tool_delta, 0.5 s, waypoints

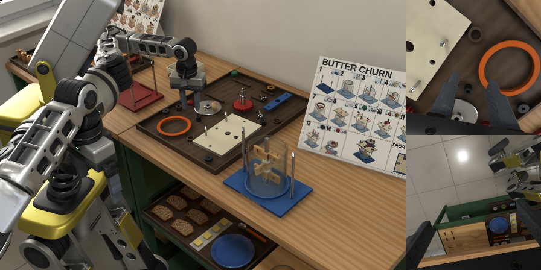R -260 638 747, 0 100 0, -71 0 70, 110. L -103 856 1379, 1 100 2, -95 0 31, 35. Base. Camera 970, -4 58 81, 100 7 0

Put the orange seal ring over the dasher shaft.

R500500500 L497517537500502498495 B500500500
